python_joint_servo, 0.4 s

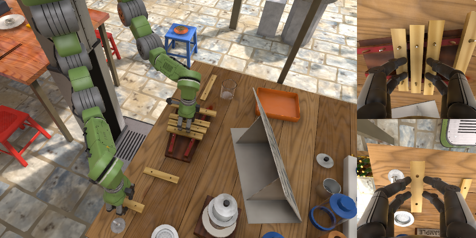R joints 46 -2 52 55 130 134 -8, 394 -524 70, 0 0 -100, -5 100 0, 23, tips 18 -17 147, 18 21 147, -18 20 146, -18 -19 146. L joints -38 24 22 57 133 130 83, 494 -124 65, 0 0 -100, -3 100 0, 39, tips 18 28 147, 18 -28 146, -18 -28 146, -18 28 146. Torso joints 738. Base. Camera 673 -723 895, -21 58 -79, 94 34 0
right.servo_j([0.803, -0.033, 0.914, 0.961, 2.275, 2.333, -0.142])
right.gripper.move(0.023)
right.move_thumb(0.018, -0.017, 0.147)
right.move_index(0.018, 0.021, 0.147)
right.move_middle(-0.018, 0.020, 0.146)
right.move_ring(-0.018, -0.019, 0.146)
left.servo_j([-0.658, 0.425, 0.385, 0.999, 2.322, 2.274, 1.441])
left.gripper.move(0.039)
left.move_thumb(0.018, 0.028, 0.147)
left.move_index(0.018, -0.028, 0.146)
left.move_middle(-0.018, -0.028, 0.146)
left.move_ring(-0.018, 0.028, 0.146)
torso.move(0.738)
base.move(0.000, 0.000, 0.000)

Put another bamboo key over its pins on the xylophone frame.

right.servo_j([0.707, -0.140, 1.046, 1.011, 2.171, 2.476, -0.149])
right.gripper.move(0.008)
right.move_thumb(0.018, -0.006, 0.143)
right.move_index(0.018, 0.005, 0.141)
right.move_middle(-0.018, 0.004, 0.141)
right.move_ring(-0.018, -0.004, 0.141)
left.servo_j([-0.584, 0.295, 0.544, 1.086, 2.169, 2.491, 1.367])
left.move_thumb(0.019, 0.027, 0.146)
left.move_middle(-0.018, -0.027, 0.146)
left.move_ring(-0.018, 0.027, 0.146)
